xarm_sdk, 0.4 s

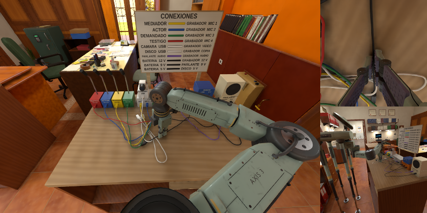R 591 -8 20, 1 -1 -100, -86 -51 0, 3. Base. Head 0 41. Camera 240 0 506, 75 0 -66, 0 -100 0
arm.set_servo_cartesian([590.9, -7.6, 20.1, -179.8, -1.0, -59.1])
arm.set_gripper_position(22)
base.move(0.0, 0.0, 0.0)
head.move(0.1, 41.2)

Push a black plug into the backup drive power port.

arm.set_servo_cartesian([587.7, 2.4, 35.9, -180.0, -7.3, -59.2])
arm.set_gripper_position(0)
